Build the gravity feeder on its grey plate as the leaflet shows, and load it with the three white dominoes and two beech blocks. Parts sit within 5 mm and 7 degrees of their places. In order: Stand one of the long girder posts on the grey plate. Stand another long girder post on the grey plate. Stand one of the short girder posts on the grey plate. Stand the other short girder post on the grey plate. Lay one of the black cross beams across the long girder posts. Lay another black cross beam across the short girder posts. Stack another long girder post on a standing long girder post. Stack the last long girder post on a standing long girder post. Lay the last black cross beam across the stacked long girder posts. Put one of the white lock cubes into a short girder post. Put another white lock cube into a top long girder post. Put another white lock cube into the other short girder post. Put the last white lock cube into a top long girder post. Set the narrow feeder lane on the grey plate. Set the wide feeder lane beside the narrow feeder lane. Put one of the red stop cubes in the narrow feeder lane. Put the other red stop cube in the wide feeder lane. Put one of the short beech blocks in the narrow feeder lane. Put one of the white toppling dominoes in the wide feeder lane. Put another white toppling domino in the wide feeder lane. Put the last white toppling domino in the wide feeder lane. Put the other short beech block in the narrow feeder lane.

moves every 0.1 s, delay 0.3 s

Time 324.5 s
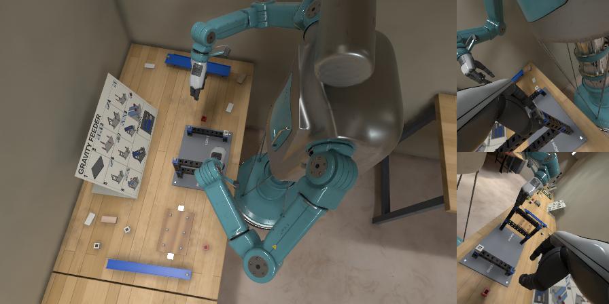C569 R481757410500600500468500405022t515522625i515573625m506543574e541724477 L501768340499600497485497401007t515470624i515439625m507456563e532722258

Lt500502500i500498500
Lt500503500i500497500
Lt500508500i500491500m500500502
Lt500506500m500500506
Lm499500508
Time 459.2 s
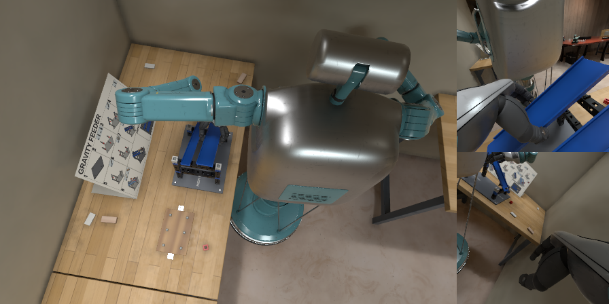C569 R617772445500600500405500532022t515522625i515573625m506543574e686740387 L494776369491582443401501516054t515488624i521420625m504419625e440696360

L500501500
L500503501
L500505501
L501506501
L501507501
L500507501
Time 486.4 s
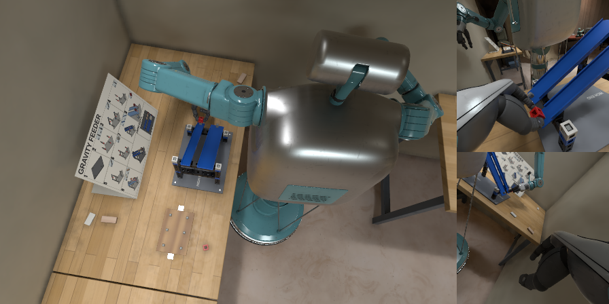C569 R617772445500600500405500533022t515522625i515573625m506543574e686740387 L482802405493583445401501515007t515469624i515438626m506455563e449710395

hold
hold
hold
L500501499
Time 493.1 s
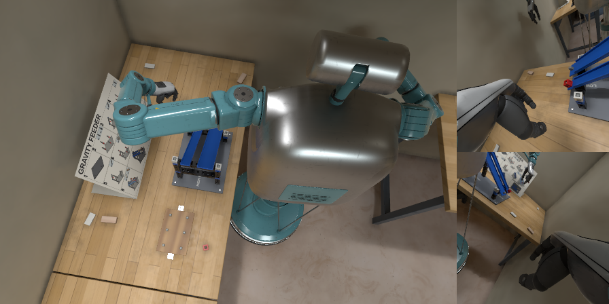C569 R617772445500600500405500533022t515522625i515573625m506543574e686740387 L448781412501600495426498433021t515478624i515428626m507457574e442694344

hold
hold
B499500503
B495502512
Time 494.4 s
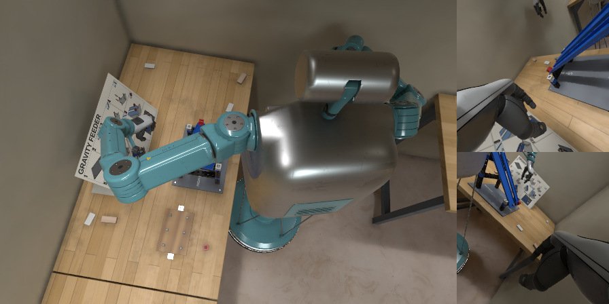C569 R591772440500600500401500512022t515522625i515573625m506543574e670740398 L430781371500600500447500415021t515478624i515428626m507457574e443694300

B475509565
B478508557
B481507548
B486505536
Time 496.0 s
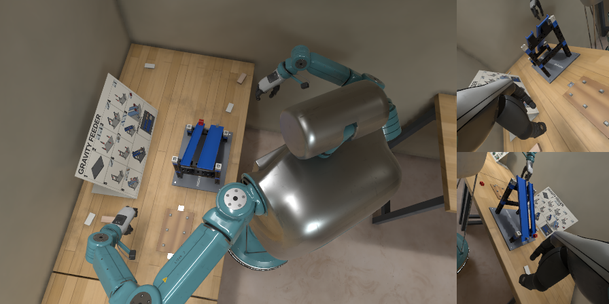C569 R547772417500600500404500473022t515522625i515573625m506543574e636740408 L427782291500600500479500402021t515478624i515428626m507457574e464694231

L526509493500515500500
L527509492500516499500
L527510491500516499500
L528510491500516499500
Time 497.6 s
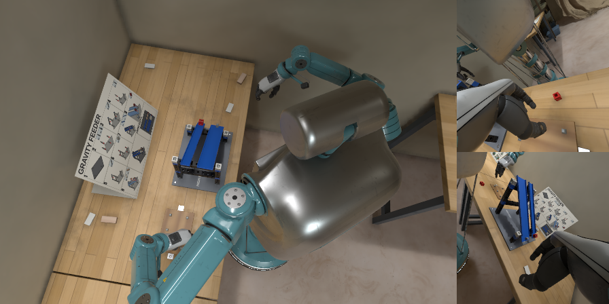C569 R547772416500600500404500473022t515522625i515573625m506543574e636740408 L471798276500600500412500453021t515478624i515428626m507457574e466694229

L524514496500510500500
L524514495500510500500e479507522
L519511497500509500500
L514507498500506499500
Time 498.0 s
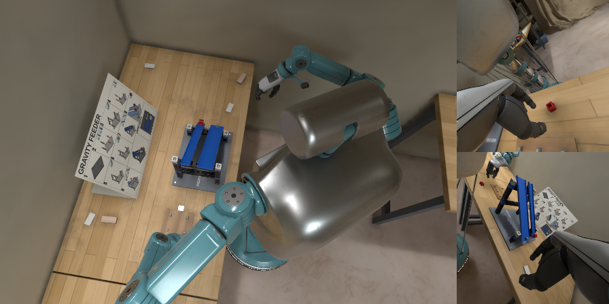C569 R547772417500600500404500473022t515522625i515573625m506543574e636740408 L481804274500600500406501467021t515478624i515428626m507457574e458694236

L507503499500503500500
L502501499500501500500
hold
hold
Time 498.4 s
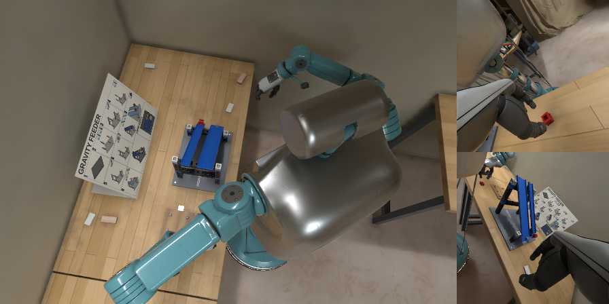C569 R547772417500600500404500473022t515522625i515573625m506543574e636740408 L489809272501600500402501479021t515478624i515428626m507457574e451697244

hold
hold
L499503501
L499505501
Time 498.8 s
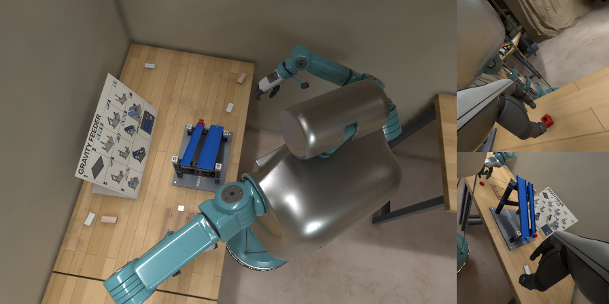C569 R547772416500600500404500473022t515522625i515573625m506543574e636740408 L490809272501600500402501480021t515478624i515428626m507457574e451697244

L499508501
L500511501i500501500
L500513501
L501513501
L500513501500500501500
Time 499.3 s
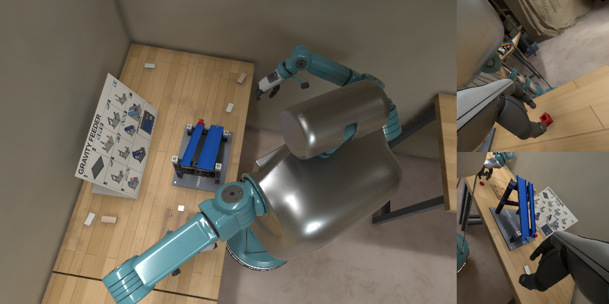C569 R547772416500600500404500473022t515522625i515573625m506543574e636740408 L490811273501600500402501480021t515478624i515428626m507457574e449698246

L501513500t500499500i500502500e494511512
L500510500i500501500
L500507500i500501500
L500504500t500499500
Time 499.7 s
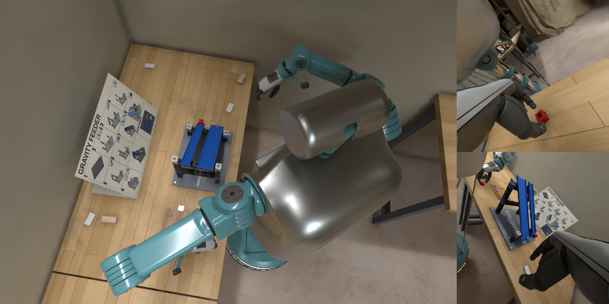C569 R547772416500600500404500473022t515522625i515573625m506543574e636740408 L490817273500600500402500480021t515478624i515429626m507457574e445703253

L500503500t500499500
hold
hold
L500500500
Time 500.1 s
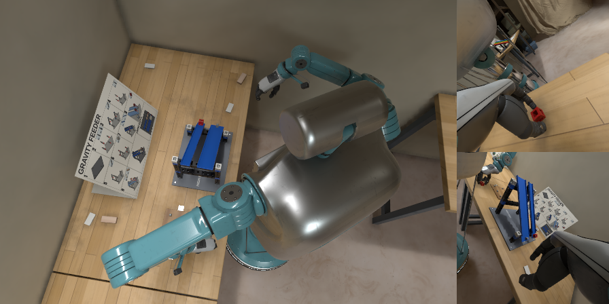C569 R547772416500600500404500473022t515522625i515573625m506543574e636741408 L490820273500600500402500480019t515477624i515430626m507457574e444706256

Lt500495500i500506500
hold
Lt500495500i500506500
Lt500496500i500506500
Lt500496500i501506500
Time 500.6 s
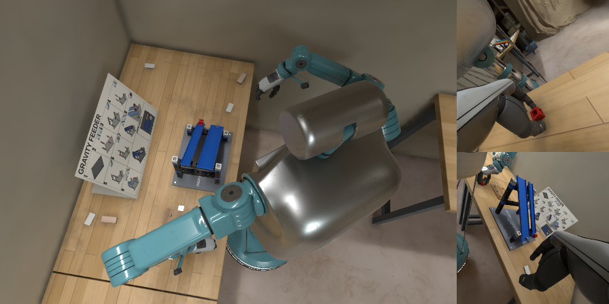C569 R547772416500600500404500473022t515522625i515573625m506543574e636741408 L490820273500600500402500480015t515474624i515433626m507457574e444706257

Lt500496500i501507500
Lt500497499i500504498
Lt501493498i501508497m500500498
Lt501492497i501508497m500500497
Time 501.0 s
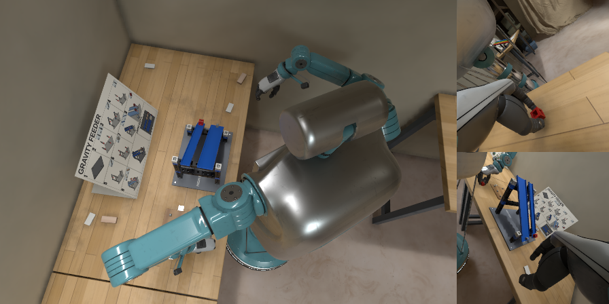C569 R547772416500600500404500473022t515522625i515573625m506543574e636741408 L490820273500600500402500480008t515470625i516438626m507457574e444706257

Lt500491498i501508498m500500497
Lm500500497
Lm500500497
Lt501491498m500500497
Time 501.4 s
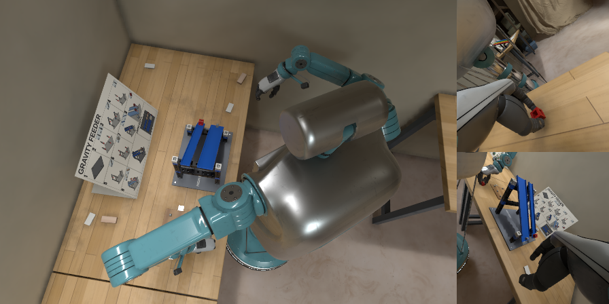C569 R547772416500600500404500473022t515522625i515573625m506543574e636741408 L490820273500600500402500480007t515470624i515440625m507457572e444706257

L500499500
L500495500t501492498m500500497
L500492500
L500490500m500500497
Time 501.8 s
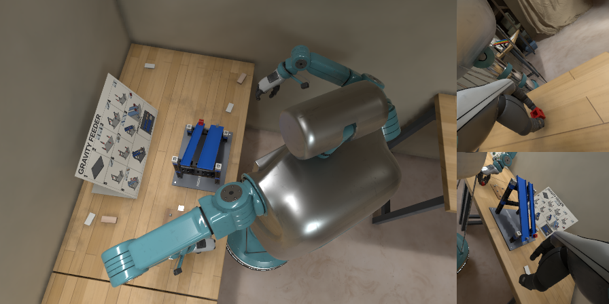C569 R547772416500600500404500473022t515522625i515573625m506543574e636741408 L490820273500600500402500480007t515470624i515439626m507456568e444706257

L500491500
L499495500m500499497
hold
hold
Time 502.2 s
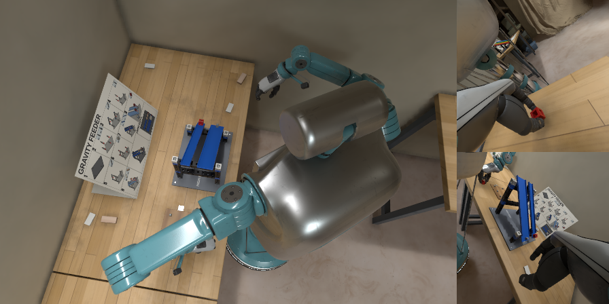C569 R547772416500600500404500473022t515522625i515573625m506543574e636741408 L490817273500600500402500480007t515470624i515439626m507456565e445704253

hold
hold
L501495500
L501489500
Re500500500 L499483500e509486486
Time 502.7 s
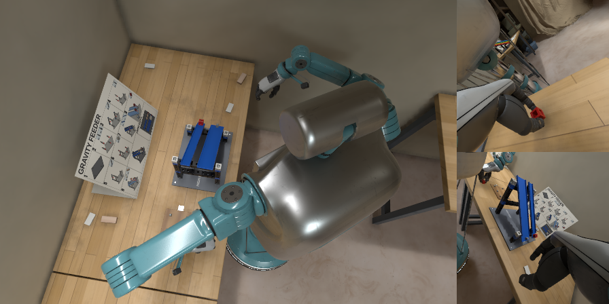C569 R547772416500600500404500473022t515522625i515573625m506543574e636741408 L489816273500600500402500480008t515470624i515439626m507455563e446703252

L497480499
L493479500500498500500e511481487
L486480503500495500500
L474482507500491500500
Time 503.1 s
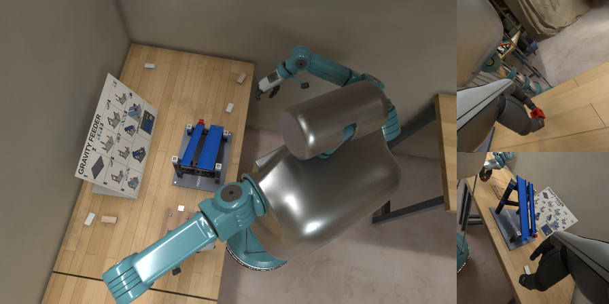C569 R547772416500600500404500473022t515522625i515573625m506543574e636741408 L489811273500600500402500480008t515470624i515439626m507455563e449699247

L461484511500487500500
L455486512500485500500
L455487512500485500500
L456488512500485500500
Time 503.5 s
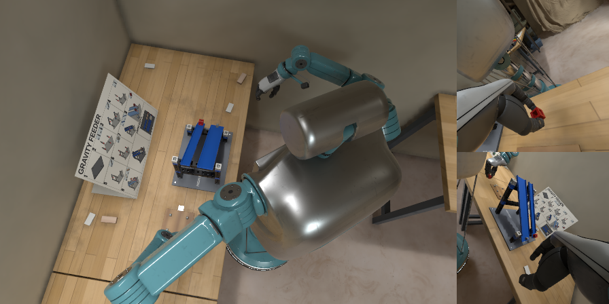C569 R547772416500600500404500473022t515522625i515573625m506543574e636741408 L481803275500600500404500471008t515470624i515439626m507455563e453692241

L457488514500484500500
L458488514500484500500
L458488514500485500500
L461488518500485501500
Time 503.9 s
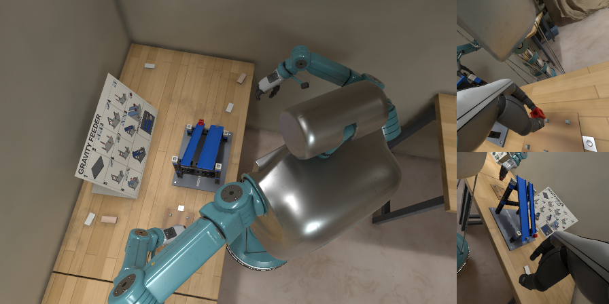C569 R547772416500600500404500473022t515522625i515573625m506543574e636741408 L463797281500600500413500450008t515470624i515439626m507455563e457690238

L465488524500485501500
L471490534500485500500
L476492542500485500500
L480492544500485501500
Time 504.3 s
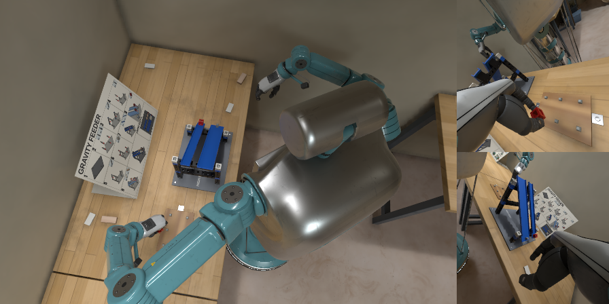C569 R547772416500600500404500473022t515522625i515573625m506543574e636741408 L446792289500600500426500432008t515470624i515439626m507455563e456691239

L482491542501485501500
L481490543501485501500
L480490545500485500500t502492498
L483491547500486500500
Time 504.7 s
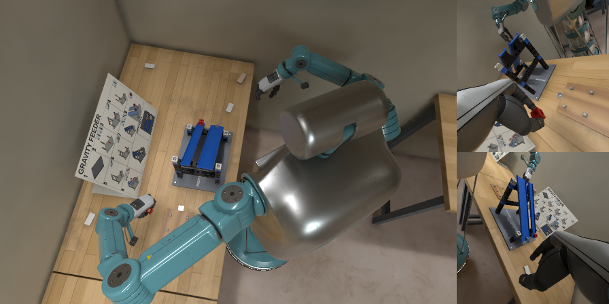C569 R547772417500600500404500473022t515522625i515573625m506543574e636741408 L437788306500600500443500418008t515470624i515439626m507455563e451693244

L488492546501487500500
L498494546501490501500
L507495546500492501500
L512496549500494500500
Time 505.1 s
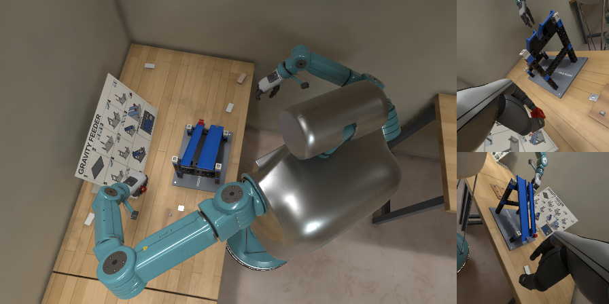C569 R547772416500600500404500473022t515522625i515573625m506543574e636741408 L430784325500600500461500408008t516470624i515439626m507455563e446697251

L513497547501495500500
L509498531
L503499511500498500500
L500500500500499500500
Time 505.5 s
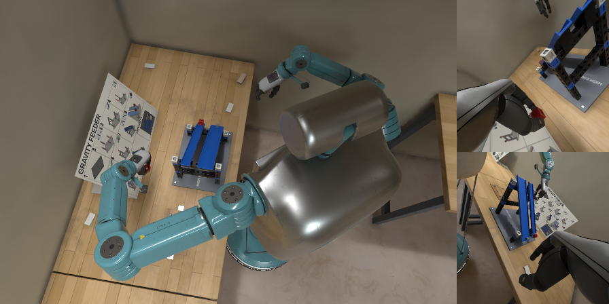C569 R547772416500600500404500473022t515522625i515573625m506543574e636741408 L434782345500600500471500404008t516470624i515439626m507455563e442701260

hold
hold
L504497520500498500500
L507495540500495500500
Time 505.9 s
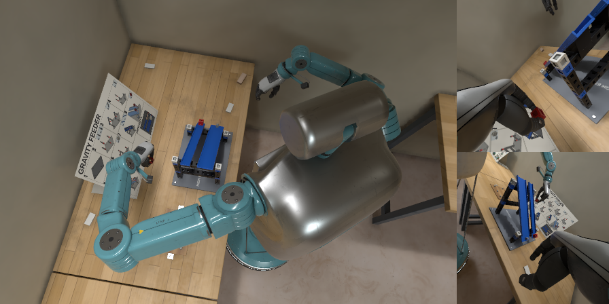C569 R547772416500600500404500473022t515522625i515573625m506543574e636741408 L435782350499600500473500404008t516470624i515439626m507455563e440703265

L510494551500494500500e489507537
L510496550500494500500
L513497547499495501500
L518500543497496501500
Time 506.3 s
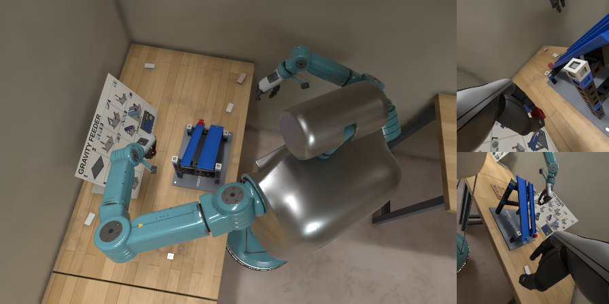C569 R547772416500600500404500473022t515522625i515573625m506543574e636741408 L438781361500600500478500403007t516470624i515439626m507455563e438705270

L524501538493498501500
L529502534490499502500
L531502531488500502500
L532502530487500502500t500492498
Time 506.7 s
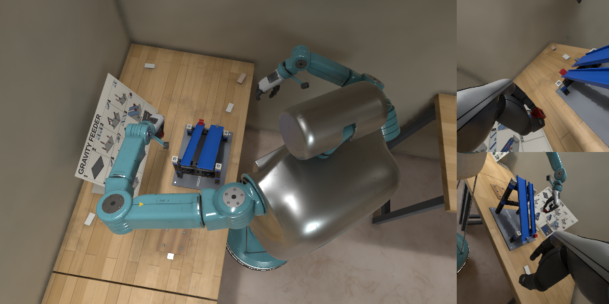C569 R547772416500600500404500473022t515522625i515573625m506543574e636741409 L445780379499600496484496401007t516470624i515439626m507455563e436708288

L532501530487500502500e512498554
L532501530487500502500
L531502531488500502500
L531505530488501501500
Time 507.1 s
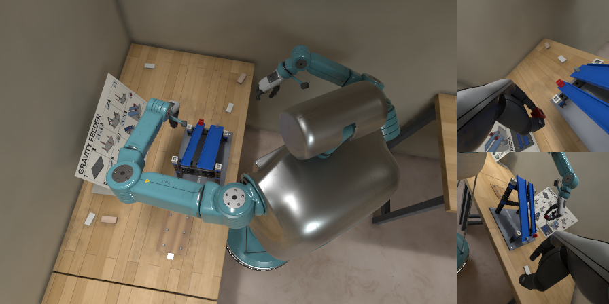C569 R547772416500600500404500473022t515522625i515573625m506543574e636741409 L458781391496598479485478404007t516470624i515439626m507455563e438709308

L531506523490501501500
L531508516493500501500
L529510510496500501500
L527512507497500500500e517504519
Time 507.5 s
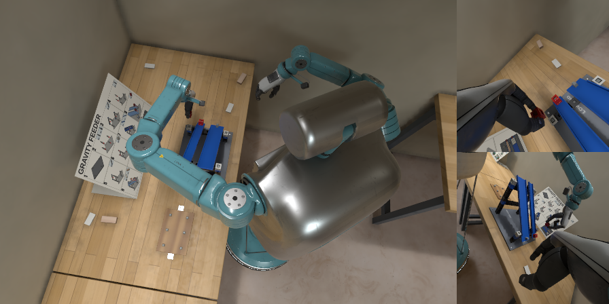C569 R547772416500600500404500473022t515522625i515573625m506543574e636741409 L472782402493592462485461409007t516470624i515439626m507455563e448710331

L526513505497500500500
L527513505497500500500
L528513504497501500500
L528512505497501500500
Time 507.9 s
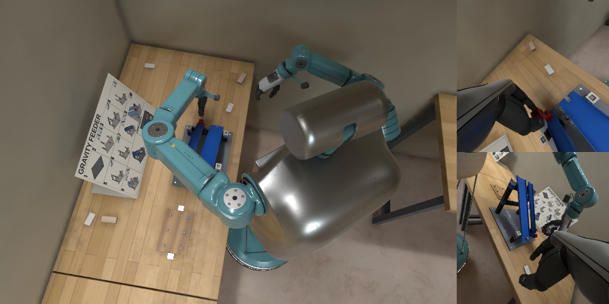C569 R547772416500600500404500473022t515522625i515573625m506543574e636741408 L484786406492589455485455412007t516470624i515439626m507455563e457712341

L526512504497500500500
L522511502497500500500
L513510499
L504510497
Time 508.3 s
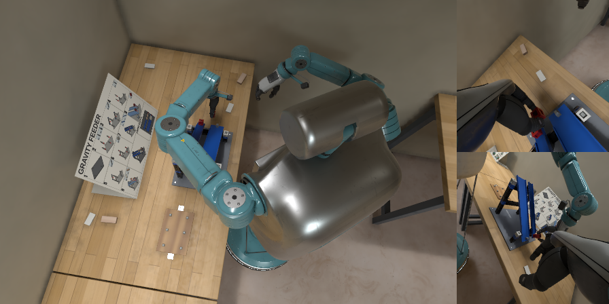C569 R547772416500600500404500473022t515522625i515573625m506543574e636741408 L496792407492587451485450415007t516470624i515439626m507455563e465715347

L499509495
L499508494
L500507494
L500505495
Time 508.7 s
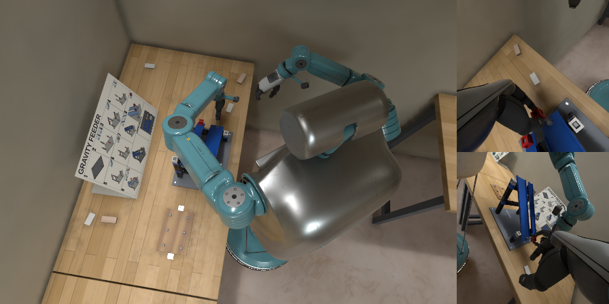C569 R547772416500600500404500473022t515522625i515573625m506543574e636741408 L500796406492586449485448416007t516470624i515439626m507455563e469718350

L500503497
hold
hold
hold
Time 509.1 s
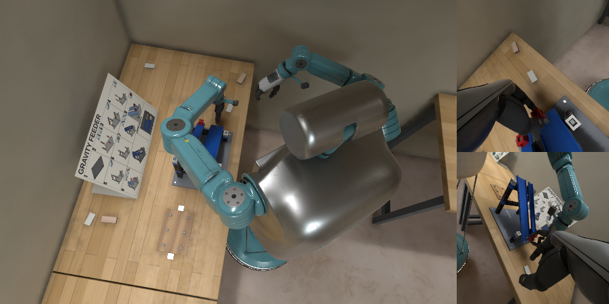C569 R547772416500600500404500473022t515522625i515573625m506543574e636741408 L500798404492586449485449416007t516470624i515439626m507455563e468719348

hold
L500502500499501500500
L500503500499502500500
L501504499500503499500
L501503498
L500503497t499492498
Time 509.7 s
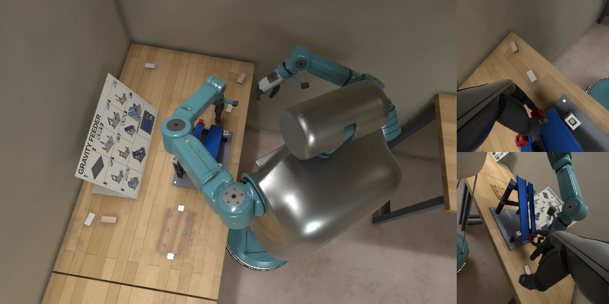C569 R547772416500600500404500473022t515522625i515573625m506543574e636741408 L500799404491585449484448416007t516470624i515439626m507455563e468720348

L500503498
L500503498
L500503498
L499503498
